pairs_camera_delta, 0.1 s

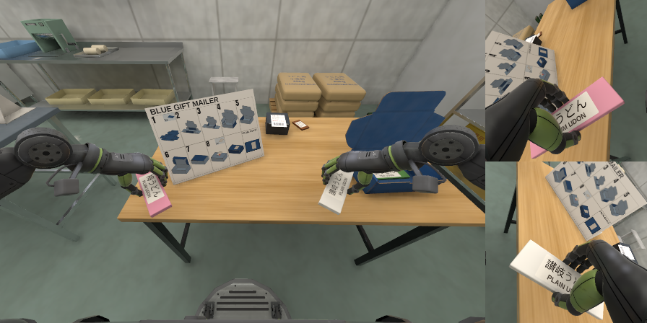R 282 71 471, 0 70 72, -81 -42 41, 49, tips 15 19 124, 21 82 126, 4 82 125, -12 83 121, -27 77 109. L -269 76 471, 1 70 72, -82 41 -40, 48, tips 16 -18 124, 20 -82 126, 4 -82 125, -12 -82 122, -27 -78 110. Base. Head 0 46. Camera 541, 0 -70 -72

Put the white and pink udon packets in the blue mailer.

R: position x=+0 y=+0 z=+0 grip=-15 thumb thumb_x=+3 thumb_y=+41 thumb_z=-15 index index_x=-1 index_y=-26 index_z=-5 middle middle_x=+0 middle_y=-16 middle_z=-4 ring ring_x=+1 ring_y=-4 ring_z=+0 little little_x=+0 little_y=+1 little_z=+0 | L: position x=+0 y=+0 z=-1 rotation rx=+0.1 ry=+0.1 rz=+0.0 grip=-15 thumb thumb_x=+4 thumb_y=-42 thumb_z=-16 index index_x=+0 index_y=+26 index_z=-5 middle middle_x=+0 middle_y=+16 middle_z=-4 ring ring_x=+0 ring_y=+3 ring_z=-1 little little_x=+0 little_y=+0 little_z=+0 | base forward=+1 left=-59 turn_left=+0.3
